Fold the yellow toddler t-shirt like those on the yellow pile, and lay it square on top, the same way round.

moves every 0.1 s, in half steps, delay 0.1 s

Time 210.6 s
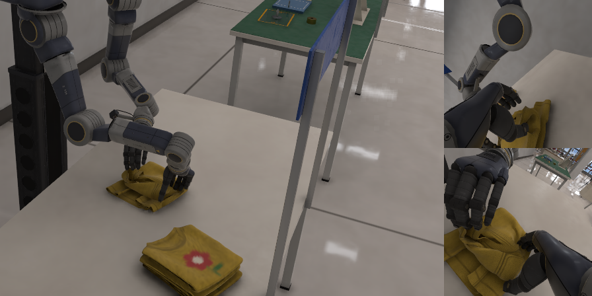C530 R486752618476597494530513594080t515499625i521594625m504594625r488595622l473594607e424706621 L457745633505582443512556582044t515483624i521424626m504424625r487423622l472421609e425716752

L498514501
L500508500
hold
hold
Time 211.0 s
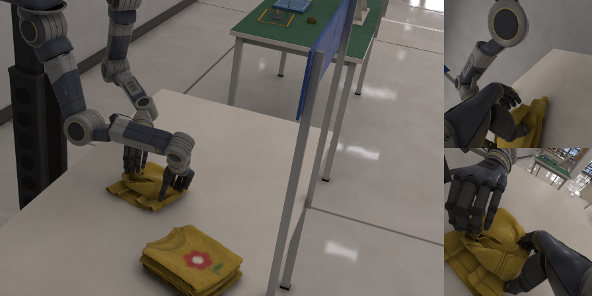C530 R486752618476597494530513594080t515499625i521594625m504594625r488595622l473594607e424706621 L457747633505582443512556582044t515483624i521424626m504424625r487423622l472421609e425716751

hold
L498502501500494500500
L498504501500490500500
L496506502500486500500
L498508501500482500500
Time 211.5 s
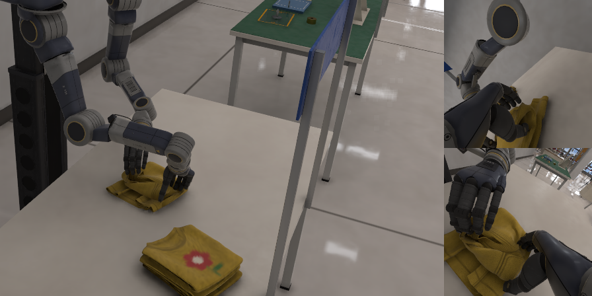C530 R486752618476597494530513594080t515499625i521594625m504594625r488595622l473594607e424706621 L457747633508582443508556582044t515483624i521424626m504424625r487423622l472421609e424715753

L502508499502480499500
L504508498503478501500
L505504496500476500500
L505502496500476500500
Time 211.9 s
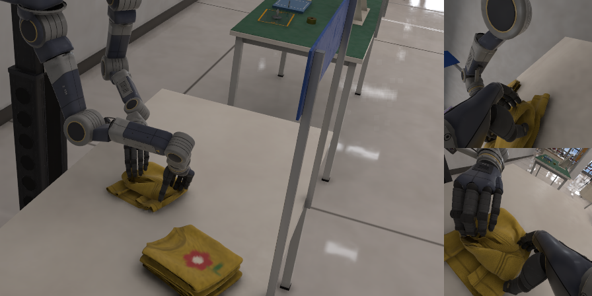C530 R486752618476597494530513594080t515499625i521594625m504594625r488595622l473594607e424706621 L458749633516583446494555583044t515483624i521424626m504424625r487423622l472421609e423715754

L505500493500478500500
L507500492500480500500e477500480
L506500490500482500500
L507498488500488500500
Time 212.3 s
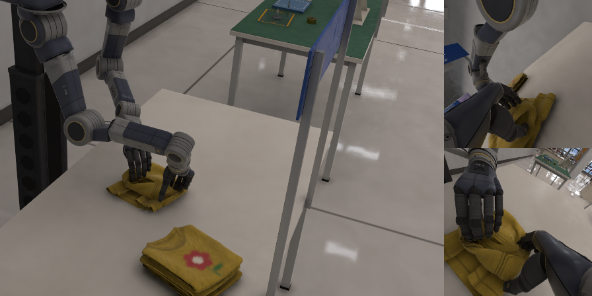C530 R486752618476597494530513594080t515499625i521594625m504594625r488595622l473594607e424706621 L460750631525583450481555581044t515483624i521424626m504424625r487423622l472421609e417715750

L512496488499494498500
L508498489
L506498490
L505498493
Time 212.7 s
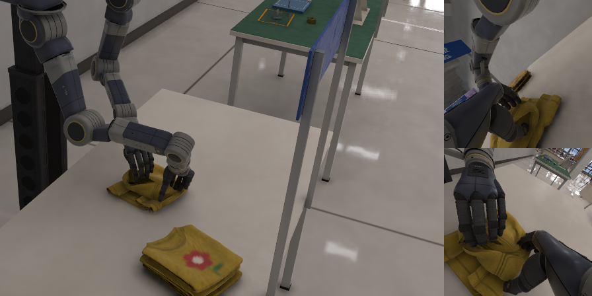C530 R486752618476597494530513594080t515499625i521594625m504594625r488595622l473594607e424706621 L462749628527583451477555580044t515483624i521424626m504424625r487423622l472421609e417715747

L505500496
L501500497
hold
hold
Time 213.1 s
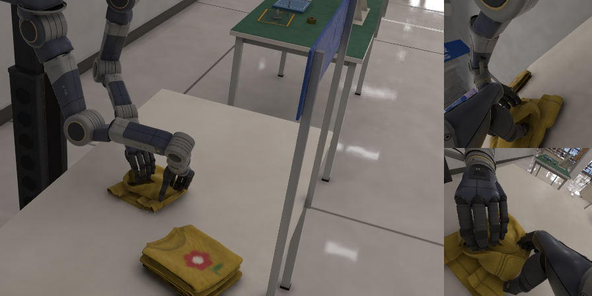C530 R486752618476597494530513594080t515499625i521594625m504594625r488595622l473594607e424706621 L463749627527583451478555580044t515483624i521424626m504424625r487423622l472421609e418715746

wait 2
Lt500498500i500503499m500501500r500502500l500503500
L498502501t500495500i500506499m500504500r500506500l500506500
L498504501i500505500l500506500
Lt500495500i500504500m500504500r500506500l500506500
Lt500496500i500504500m500504500r500504500
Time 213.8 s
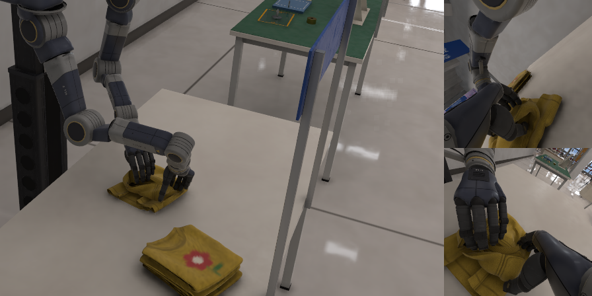C530 R486752618476597494530513594080t515499625i521594625m504594625r488595622l473594607e424706621 L463750627527583451478555580036t515479624i521429625m504427625r487429622l472427609e418715746

Lt500496500m500504500
Lt500499500i500499500m500499500r500503500l501503500
Lt501490498i500504499m500502499r500504500l501504500
Lt502481495i499510498m500505499
Lt502475492i499513497m500507498l500502500
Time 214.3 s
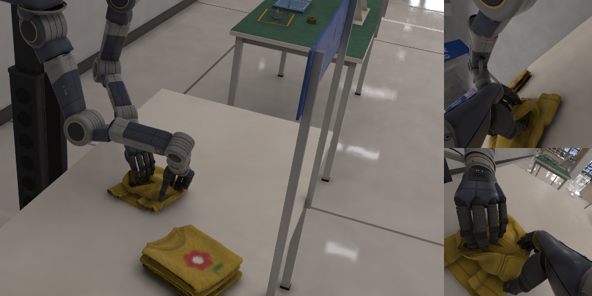C530 R486752618476597494530513594080t515499625i521594625m504594625r488595622l473594607e424706621 L463750627527583451478555580026t516472624i521433625m504430625r487434622l473433609e418715746

Li499510498m500506499r500502500l500502500
Rm500499500 Lt500493498i500505499r500504500l500503500
Lt501493498i500507498m500504500l500504500
Lt501492498i500509498m500504500r500504500l500504500
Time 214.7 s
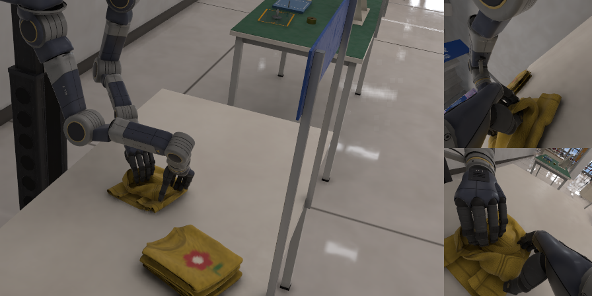C530 R486752618476597494530513594080t515499625i521594625m504594625r488595622l473594607e424706621 L463750627527582451478555580002t516456619i520440624m504437623r487438622l473436609e418715746

Lt501491496m500504499r500503500l500503500
Lt501490496i500511497m500504499r500503500l500503500
Rm500500501 Lt501489496i500511496m500504499r500503500l500503500
hold
Lt500488495i499512496m500504499r500502500l500502500
Li499513496m500504499r500502500
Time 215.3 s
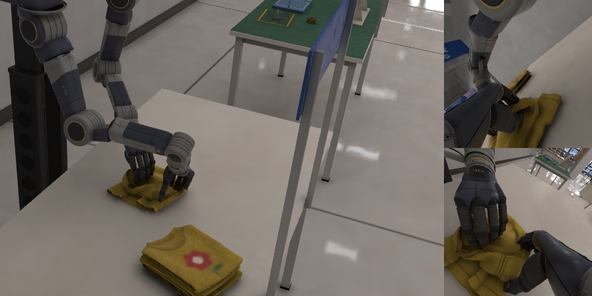C530 R486752618476597494530513594080t515499625i521594625m504594626r488595622l473594607e424706621 L463750627527582451478555580000t517456621i521441625m504442624r487444622l472442609e418715746

Rm500501500 Lt500488495l500501500
Rm500501499 Lm500504499l500501500
Lt501486494i499514495m501505499r500502500l500502500
hold
L498498501i499515495
L498494501503502501500t501485494m500505498l500501500
L496490500505502502500r500501499
L495488498505504502500i500515494m500505498l500501500
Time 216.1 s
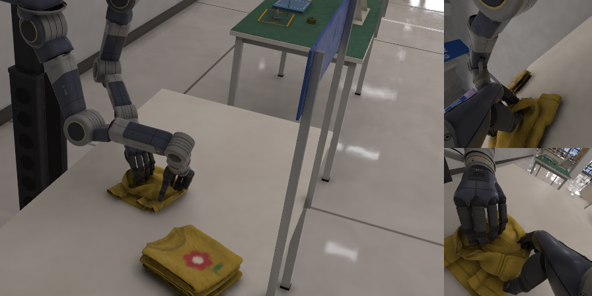C530 R486752618476597494530513594081t515499625i521594625m504595625r488595622l473594607e424706621 L463749627527583451478554581000t517456621i521441626m504443624r487446622l472444609e419716746

L495486498505504502500t501484493i500516494m500506498r500502500l500501500
L495484498507504501500l500501500
Rm500500501 L495482498508506503500l500501500
L494482496506506504500i498517494
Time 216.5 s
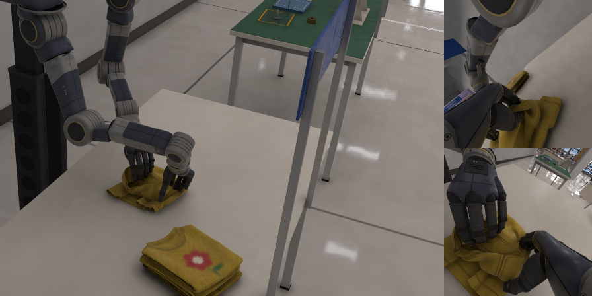C530 R486752618476597494530513594081t515499625i521594625m504595625r488595622l473594607e424706621 L462746626524586455480550584000t518456622i522441626m504444624r487448622l472445609e424716746

L495484498506504504500l500501500
L495486498507504501500t500483493
L495488498505504502500t500482492m500505498r500501500
L497488499503504501500l501501500
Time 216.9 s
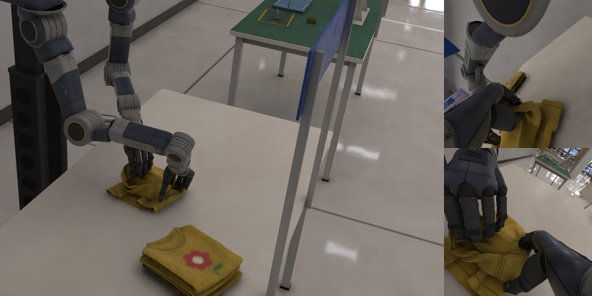C530 R486752618476597494530513594080t515499625i521594625m504594626r488595622l473594607e424706621 L461743625521589459482545588000t518456622i522441626m504445624r487448622l472446609e430717745

L496492502503502501500
L498498501m501505498
L498500501i498518494
Lr500501500
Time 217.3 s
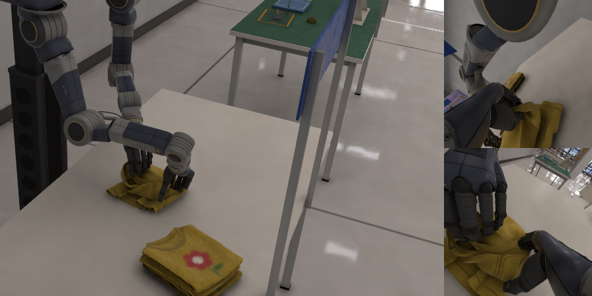C530 R486752618476597494530513594080t515499625i521594625m504594626r488595622l473594607e424706621 L460742625520590460483543588000t517456622i522441626m504445625r487449622l473447609e431717745

Rm500500499 Li498518493l500501500
Lt501481492m500506498
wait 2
L498498501t500485493i497514494m500504497r500499500l500499500
L498496501t499497498i497507497m500499499r500494500l499494500
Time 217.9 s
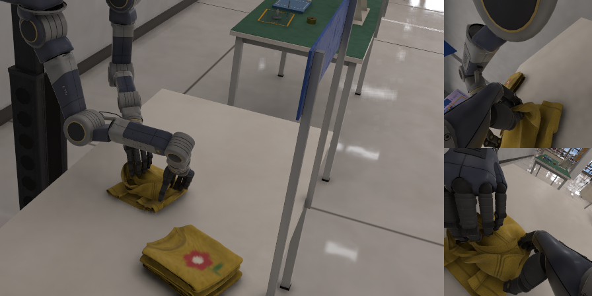C530 R486752618476597494530513594080t515499625i521594625m504594625r488595622l473594607e424706621 L460742625520590460483543588000t517455623i523442627m504446625r487450622l473448609e431717745

Lt498509501i498499498m500495500r500492500l500493500
Rm500500501 L499496503t499512502i499498499m500494501r500492499l500490500
L499496503t499512502i500496499r500493500l500493500
L499496503t500507501i500497500r500496500
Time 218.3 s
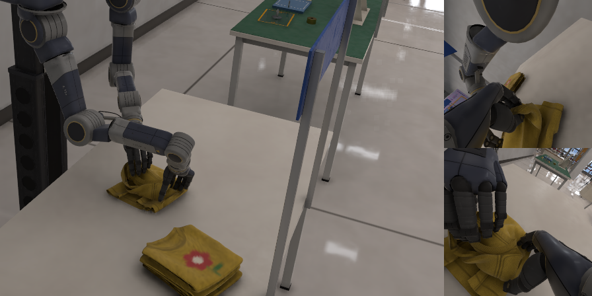C530 R486752618476597494530513594080t515499625i521594625m504594625r488595622l473594607e424706621 L460742625520590460483543588008t515464624i521441625m504440625r487442621l473440609e431717745

Lt500502500i500499500
hold
Lt500499500
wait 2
L500500500
L502504499
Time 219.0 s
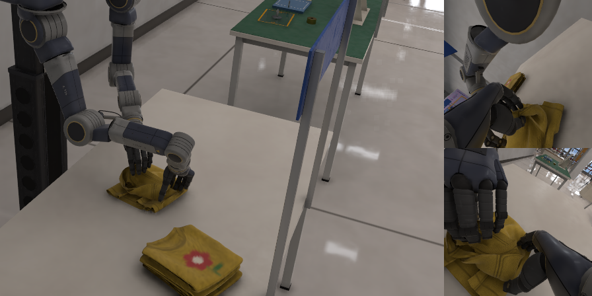C530 R486752618476597494530513594080t515499625i521594625m504594625r488595622l473594607e424706621 L460741625520590460483543588013t515467624i521439625m504439626r487439622l472437609e431717745

L504506498
L504508498
L502508499
L502504499
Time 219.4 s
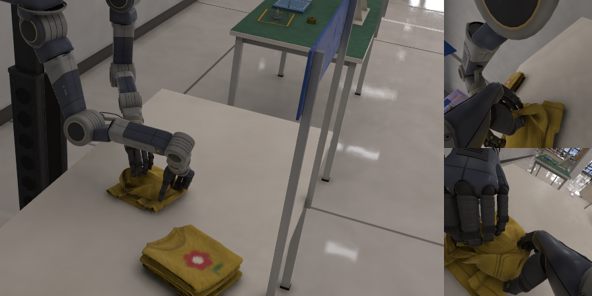C530 R486752618476597494530513594080t515499625i521594625m504594625r488595622l473594607e424706621 L461743625520590460483543588013t515467624i521439625m504439626r487439622l472437609e433717744

hold
Rm499501500
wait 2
Lt500496500i500504500m500506499r500505500l500505500
hold
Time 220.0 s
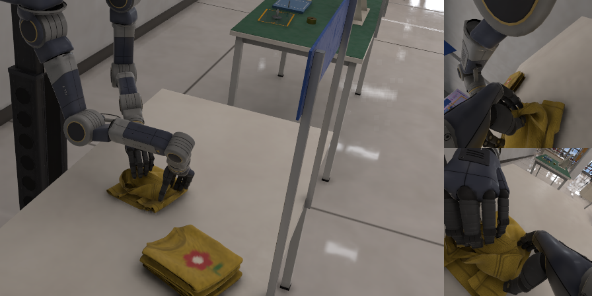C530 R486752618476597494530513594081t515499625i521594625m503595625r488595622l473594607e424706621 L462743624520590460483543588013t515467624i521439625m504439626r487439622l472437609e433717744

Rm501500500 L498500501t500496500i500504500r500506500
Lt500496500i500505500m500505500r500506500l501505500
Lt500496500r500506500l500505500
Lt500496500i500505500m500504500r500506500l500505500
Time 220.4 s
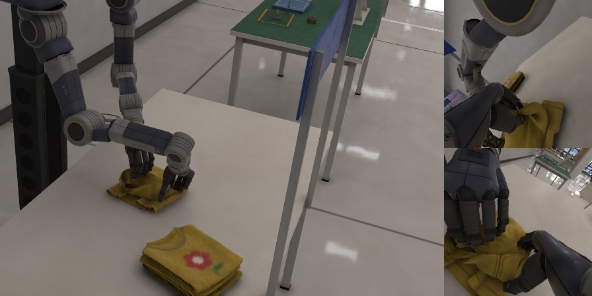C530 R486752618476597494530513594080t515499625i521594625m504594625r488595622l473594607e424706621 L462744624520590460483543588002t515462624i521444625m504446625r487446622l472443609e433717744

Lt500496500i500505500m500505500r500506500l500505500
Lt500495500i500506499m501505500l500505500
Lt500493500i500507499m501505500
Li499505498m501502499
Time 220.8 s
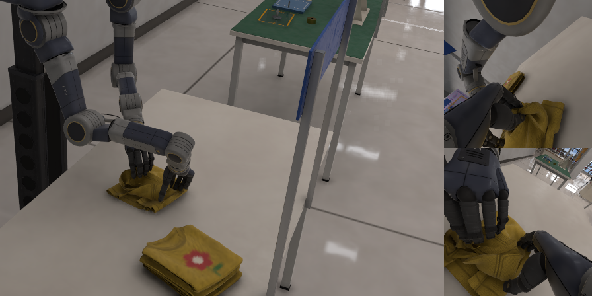C530 R486752618476597494530513594080t515499625i521594625m504594625r488595622l473594607e424706621 L462744624520590460483543588000t515462626i522448626m504450626r487453622l472450609e433717744

Lt501486495i499508497m500504498
Lt502475490i498513495m500508496
Lt504466486i498518492m501511495
Rm499500500
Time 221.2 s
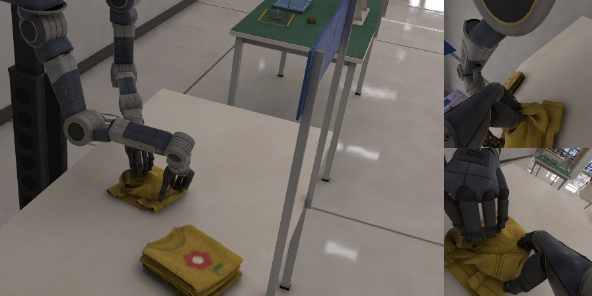C530 R486752618476597494530513594080t515499625i521594625m504594625r488595622l473594607e424706621 L462744624520590460483543588000t514461626i522450625m503451626r487453622l472451609e433717744

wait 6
Rm501500500
hold
hold
L496496502502504499500
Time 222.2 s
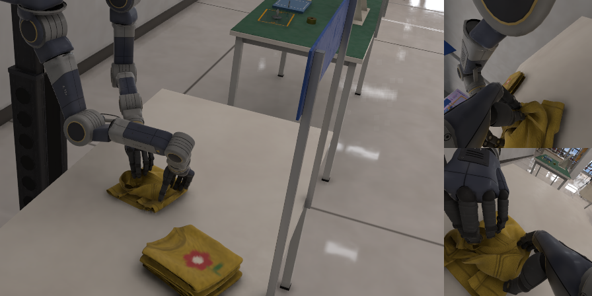C530 R486752618476597494530513594080t515499625i521594625m504594625r488595622l473594607e424706621 L462744624520590460483543588000t515460626i520449626m506450627r487453622l472451609e433717744

L496490500504506498500
L496488500506506499500
L493488499506508499500
Rm500501500 L489486496506510499500
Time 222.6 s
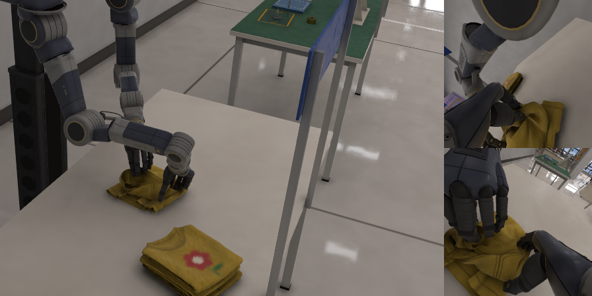C530 R486752618476597494530513594080t515499625i521594625m504594625r488595622l473594607e424706621 L461742624518591463488540591000t515460626i520449626m506450627r487453622l472451609e438717743

L488488497508510498500e531496487
L488492497511510499500
Rm499500500 L487494495511510499500
L488496494508512498500
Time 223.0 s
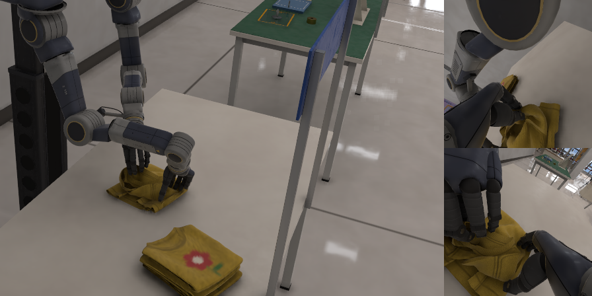C530 R486752618476597494530513594081t515499625i521594625m504595625r488595622l473594607e424706621 L458740623517593468495533594000t515460626i520449626m506450627r487453622l472451609e445716740

L488496493508510498500
L488498493508510498500
L488498493507510497500
L488498493505508497500
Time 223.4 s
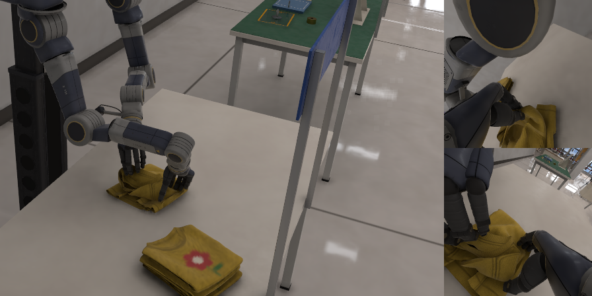C530 R486752618476597494530513594080t515499625i521594625m504594625r488595622l473595607e424706621 L456740621516595473503527596000t515460626i520449626m506450627r487453622l472451609e452714737

L489498492506506499500
L492500493504506500500
Rm500500501 L494500496502504499500
L496500500502502499500
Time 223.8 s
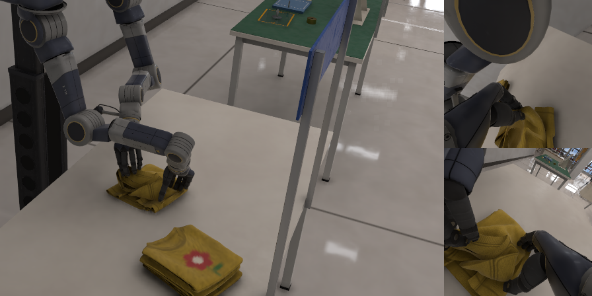C530 R486752618476597494530513594080t515499625i521594625m504595625r488595622l473595607e424706621 L454740620516596475508524597000t515460626i520449626m506450627r487453622l472451609e456713734

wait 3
Rm501500500
hold
Rt500503500i500496500m500497500r500496500l500496502
R499496503t500511500i500488500m500489500r500488500l500488502
R499494503496502502500t500511500i500488500m500489500
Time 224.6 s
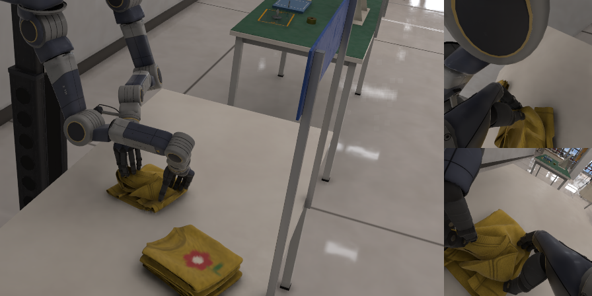C530 R486752618476597494530513594077t515500625i521592625m504593626r488593622l473593608e424706621 L454740620516596476508523597000t515460626i520449626m506450627r487453622l472451609e456713733

R499490503495504503500t500511500i500489500m500488500r500489500l500494500
R497488504495504503500t500503500i500495500m500495500r500495500l500498500
R497486504495504503500t500503500m500496500
R497486504495506504500t500503500
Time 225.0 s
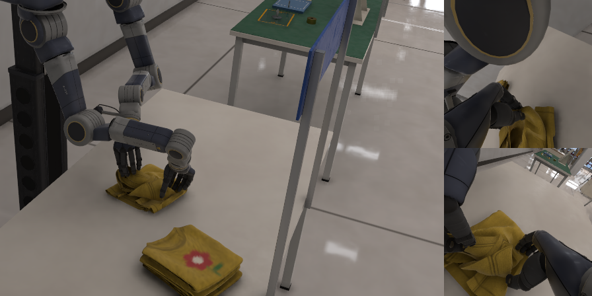C530 R486750618474596491532517593054t515511625i521580625m504581626r488581622l473583609e424706621 L454740620516596476508523597000t515460626i520449626m506450627r487453622l472451609e456713733

R497486504494508505500t500510499i500494499m500496499r500494500l500494500
R497488504491510504500t501521497i500488498m500493498r500493500l500493500
R495490507490512507500t501522496i500486498m500492498r500492500l500493500
R492490506490514507500t501512498i500491499m500493499r500493500l500494500
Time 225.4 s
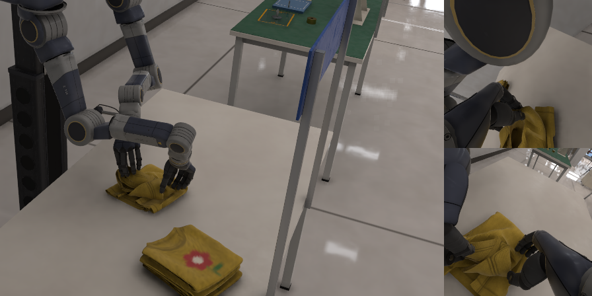C530 R486748618470595488538524590034t515525623i521572624m504575624r488575622l473576609e424706622 L454740620516596476508523597000t515460626i520449626m506450627r487453622l472451609e456713733

R491490504492512506500t500501500i500496500m500494500r500492500l500493500
R489492505492510506500t500495502i500499501r500493500l500492500
R492494506493510503500t499481503i500514502m500509502r500510500l500510500
R494496505495508503500m500511501r500513500l500512500
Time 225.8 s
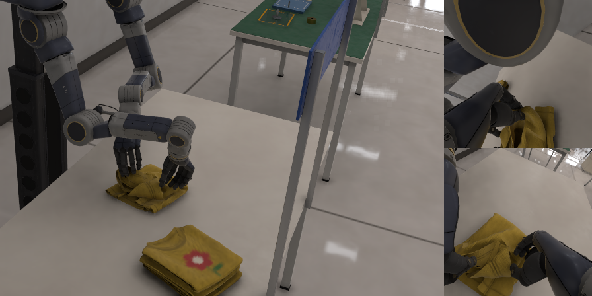C530 R484746619464592485544531584022t516530623i521566624m504569624r488566622l472568609e423707623 L454740620516596476508523597000t515460626i520449626m506450627r487453622l472451609e456713733

Rl500512499
R496498502
Rt500499500
hold
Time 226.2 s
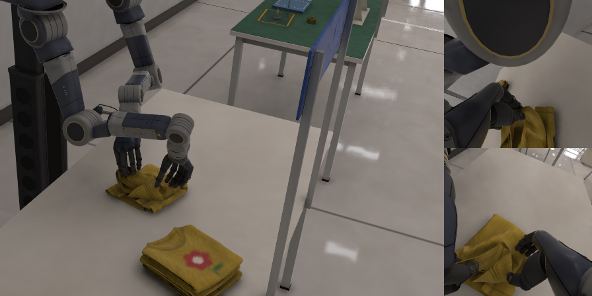C530 R483745620462591484546533582050t515514625i521579626m504580625r488580622l472582609e422707623 L454740620516596476508523597000t515460626i520449626m506450627r487453622l472451609e456713733

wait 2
R498498505496500502500t500505500i500496500m500496500r500496500l500494500
R495498509494498505500i500495500m500495500r500495500
R493498512492498506500t500505500i500495500r500495500
R491498513489498505500t500504499m500499500r500494500l500496500
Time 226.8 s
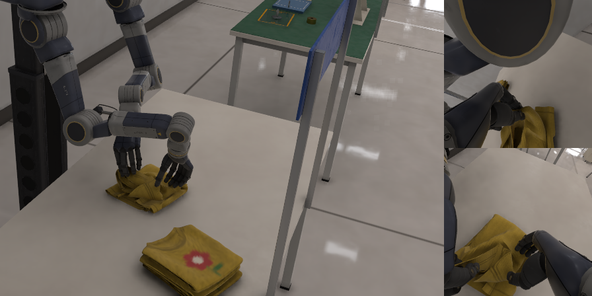C530 R482745621460590481545537582043t515518625i521576626m504576625r488576622l472576609e423707624 L454740620516596476508523597000t515460626i520449626m506450627r487453622l472451609e456713733

R488498512487496506500t501512498i500494499m500498500r500494500l500496500
R487500511488496508500t500502499i500498499m500499500
R487500506490496507500t500498500i500501500m500498500r500502500l500502500
R487500504492498506500i500502500
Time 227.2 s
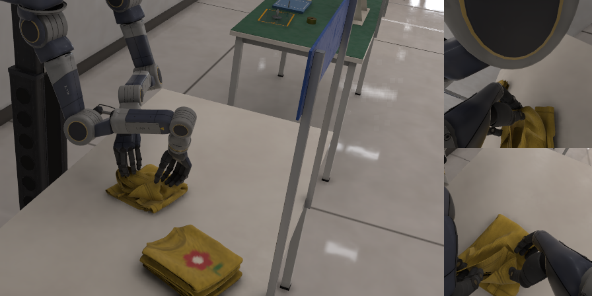C530 R480745622456586473540546579033t515525623i521571625m504574625r488570622l472572609e423708625 L454740620516596476508523597000t515459626i520449626m506450627r487453622l472451609e456713733

R487500502492498506500
R491500500493498503500
R496500500
R496500502
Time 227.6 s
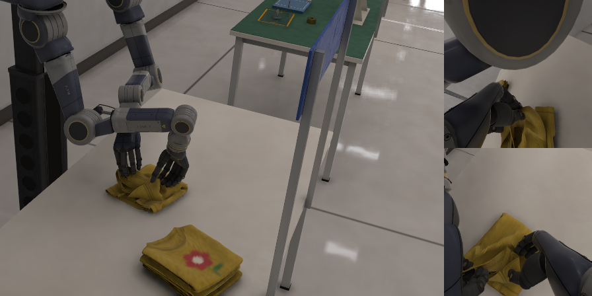C530 R478745622454582468538551577037t515521624i521573625m504573625r488574622l472576609e422708625 L454740620516596476508523597000t515459626i520449626m506450627r487453622l472451609e456713733

hold
hold
Rt500504500i500497500m500496500r500495500l500495500
Rr500494500l500494500
R498500501t500504500i500497500m500495500r500494500l500494500
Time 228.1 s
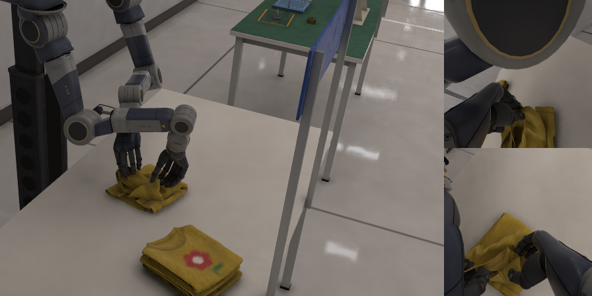C530 R478745622454582468538551577033t515523624i521571625m504570625r488570622l472572609e422708625 L454740620516596476508523597000t515459626i520449626m506450627r487453622l472451609e456713733

Rt500503500i500497500m500495500r500494500l501494500
Rt500503500i500497500r500494500l501495500
Rt500503500i500497500m500495500r500494500l500495500
Rt500503500i500497500m500495500r500494500l500496500
